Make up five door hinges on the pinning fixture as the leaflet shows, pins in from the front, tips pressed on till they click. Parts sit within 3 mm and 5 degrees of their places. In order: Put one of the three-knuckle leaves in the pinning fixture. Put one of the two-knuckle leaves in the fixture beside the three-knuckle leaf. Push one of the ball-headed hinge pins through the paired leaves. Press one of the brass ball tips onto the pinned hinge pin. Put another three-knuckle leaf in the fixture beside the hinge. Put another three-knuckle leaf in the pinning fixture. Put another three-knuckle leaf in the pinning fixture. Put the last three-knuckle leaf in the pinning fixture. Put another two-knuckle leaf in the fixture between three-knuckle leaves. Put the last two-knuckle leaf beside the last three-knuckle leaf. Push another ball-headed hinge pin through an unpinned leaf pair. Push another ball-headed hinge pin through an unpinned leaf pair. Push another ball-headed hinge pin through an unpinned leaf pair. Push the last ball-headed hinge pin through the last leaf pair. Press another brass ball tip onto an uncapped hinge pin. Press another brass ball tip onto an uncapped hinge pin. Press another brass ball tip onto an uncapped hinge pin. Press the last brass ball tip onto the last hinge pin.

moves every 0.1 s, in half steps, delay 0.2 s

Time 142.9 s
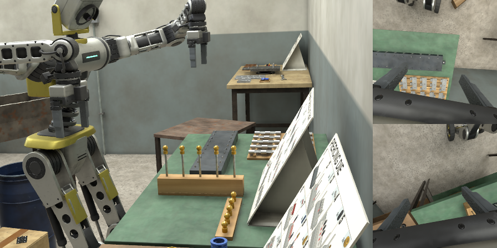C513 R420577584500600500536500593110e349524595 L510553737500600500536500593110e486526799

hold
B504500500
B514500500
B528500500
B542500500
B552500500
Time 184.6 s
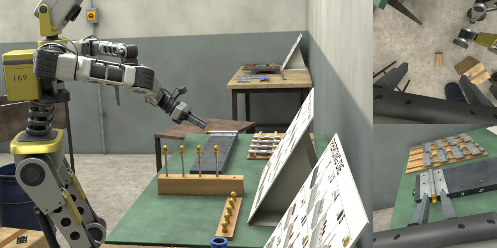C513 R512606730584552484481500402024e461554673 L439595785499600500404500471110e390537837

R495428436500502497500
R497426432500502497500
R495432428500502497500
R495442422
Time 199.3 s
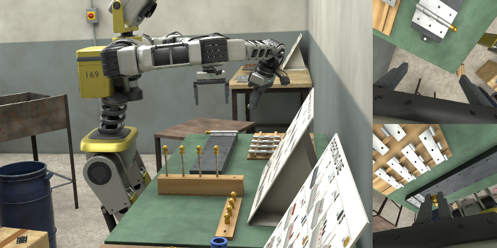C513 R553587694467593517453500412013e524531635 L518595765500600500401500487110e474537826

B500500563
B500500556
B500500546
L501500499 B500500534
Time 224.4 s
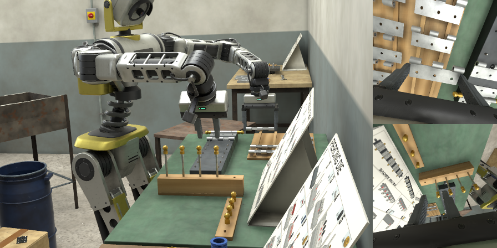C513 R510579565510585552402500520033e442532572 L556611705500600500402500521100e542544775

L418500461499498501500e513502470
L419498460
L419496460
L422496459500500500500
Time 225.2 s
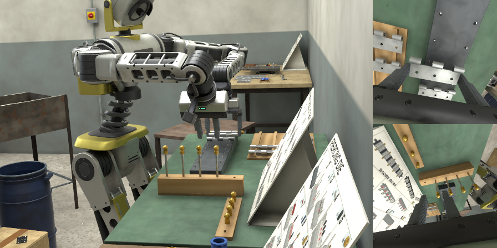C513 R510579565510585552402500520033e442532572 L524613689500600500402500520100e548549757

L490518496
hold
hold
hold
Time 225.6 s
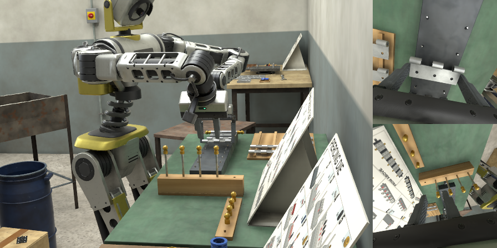C513 R510579565510585552402500520033e442532572 L522616688500600500402500520100e548552755

L500500500
L500504500
L501506501
L501506501
L500506500
L500508500
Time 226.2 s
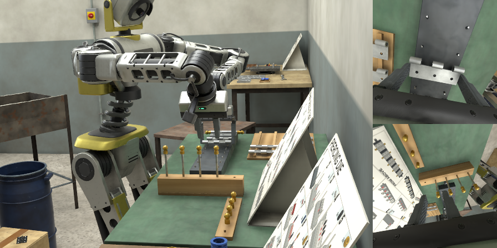C513 R510579565510585552402500520033e442532572 L522617688500600500402500520100e547552755

L500508500
L500506500
L497506500
L497508500
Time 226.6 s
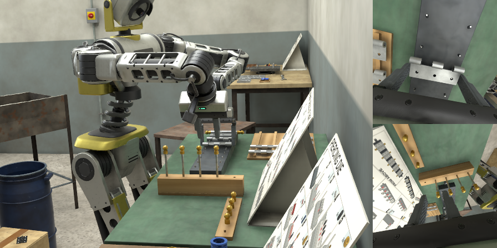C513 R510579565510585552402500520033e442532572 L522619688500600500402500520100e547553755

L500508500
hold
hold
L500502500499500499514
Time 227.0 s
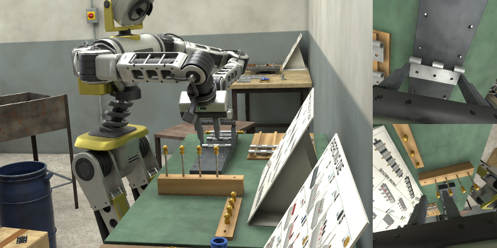C513 R510579565510585552402500520033e442532572 L522620688500600500402500520100e547554755

hold
hold
hold
hold
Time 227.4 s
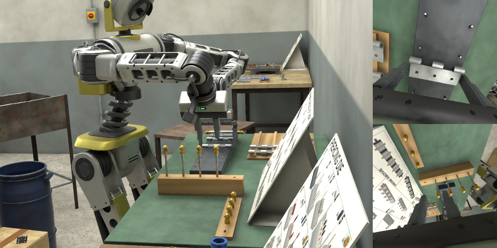C513 R510579565510585552402500520033e442532572 L522620688500600499402500520110e547554755

hold
L500476500
L504454501
L527452504
L552464507e502466521
L576482511501502501500
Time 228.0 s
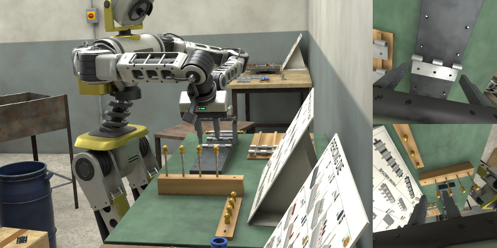C513 R510579565510585552402500520033e442532572 L523614688500600499402501520110e548550757

L591496514
L596500514
L596500514
L599500514
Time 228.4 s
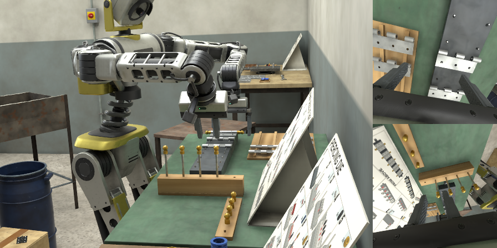C513 R510579565510585552402500520033e442532572 L541611690500600500402500521110e547546762

L596504514
L572524509
L541544504
L516546501501500499500
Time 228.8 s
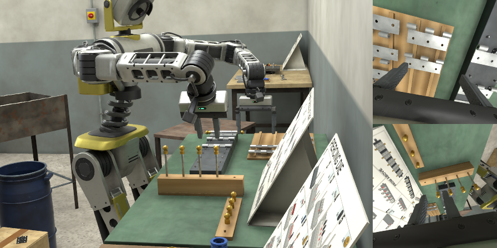C513 R510579565510585552402500520033e442532572 L562612693499600500402500521110e547546763

L501538501
L499528501
L500522500
L500518500
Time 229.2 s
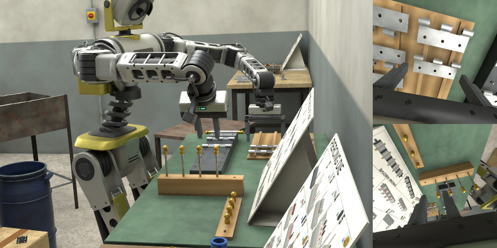C513 R510579565510585552402500520033e442532572 L565621694500600500402500521110e547549761

L500516500
hold
hold
L499500499
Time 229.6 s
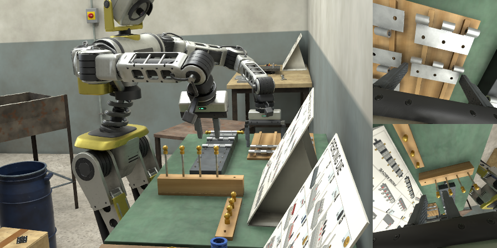C513 R510579565510585552402500520033e442532572 L565624694500600500402500521110e546551761

hold
hold
L499502501
L499502501500500500481
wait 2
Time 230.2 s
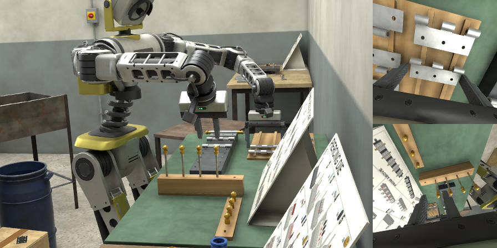C513 R510579565510585552402500520033e442532572 L565625694500600500402500521110e546551761

hold
hold
hold
L500482503
L499462501
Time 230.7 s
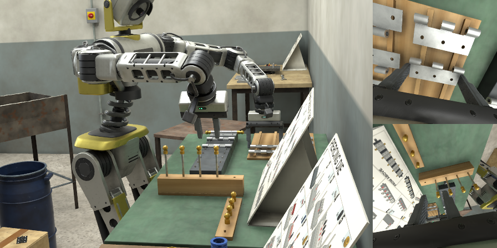C513 R510579565510585552402500520033e442532572 L565625694500600500402500521100e546551761

L494444497
L484440490
L462456476
L439480462e508490474
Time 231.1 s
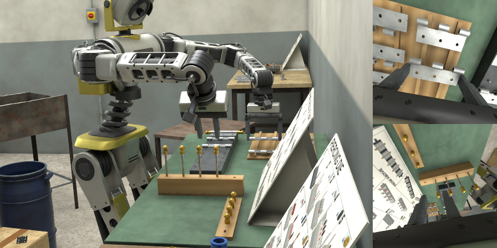C513 R510579565510585552402500520033e442532572 L563614693500600500402500521100e547547762

L430494454
L429498452
L429500455
L428498457
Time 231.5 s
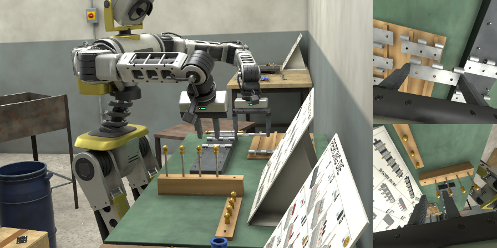C513 R510579565510585552402500520033e442532572 L548612684500600500402500521100e548546755

L428498454500498500500
L429498452
L430496454499500501500
L430496457
